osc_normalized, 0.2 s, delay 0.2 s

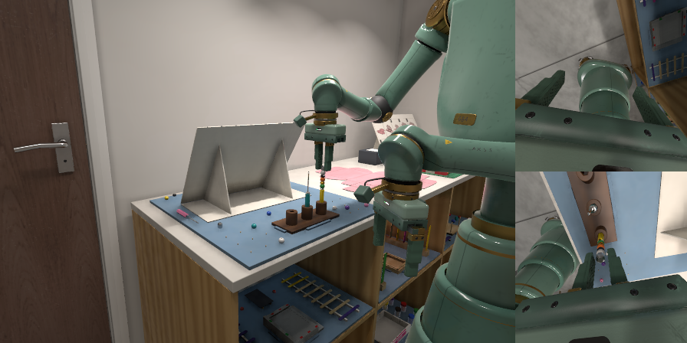R 387 -208 962, -1 0 -100, 54 -84 0, 22. L 334 99 848, 0 0 -100, 0 -100 0, 110. Base. Camera 657 617 1142, -9 -97 -23, -100 10 0

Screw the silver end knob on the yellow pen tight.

[-0.001, 0.000, -0.002, 0.000, 0.001, 0.318, 0.61, 0.000, 0.000, 0.000, 0.000, 0.000, 0.000, -1.00, 0.000, 0.000, 0.000]
